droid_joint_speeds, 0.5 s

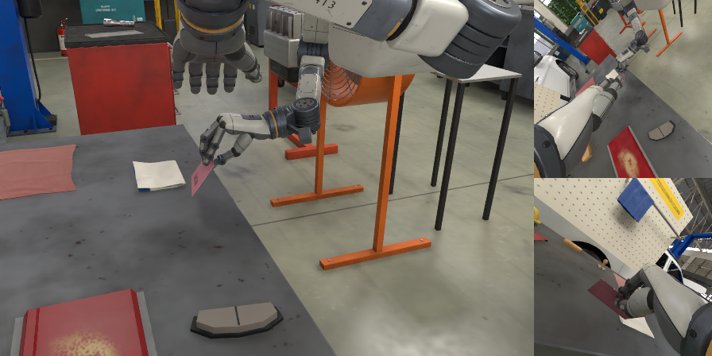R joints -11 30 -59 106 -79 -68 101, 345 -98 971, 66 -9 -75, 74 -10 67, 0, tips 16 38 124, 21 51 126, 4 52 125, -12 49 122, -27 49 110. L joints 53 57 -33 79 104 -107 -81, 411 290 1174, 0 0 -100, 19 98 0, 30, tips 56 -104 74, 27 -143 97, 5 -154 102, -17 -144 98, -40 -123 85. Torso joints 773. Camera 554 817 1359, -31 -85 -42, -94 34 0

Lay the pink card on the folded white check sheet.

[0.22, 0.47, 0.12, -0.33, -0.18, 0.25, 0.81, 1.00, 0.000, 0.000, 0.000, 0.000, 0.000, 0.000, 0.000, 0.000, 0.000, 0.000, 0.000, 0.000, 0.000, 0.000, 0.000, 0.00, 0.00, 0.00, 0.00, 0.00, 0.00, 0.00, 0.69, 0.000, 0.000, 0.000, 0.000, 0.000, 0.000, 0.000, 0.000, 0.000, 0.000, 0.000, 0.000, 0.000, 0.000, 0.000, 0.001]
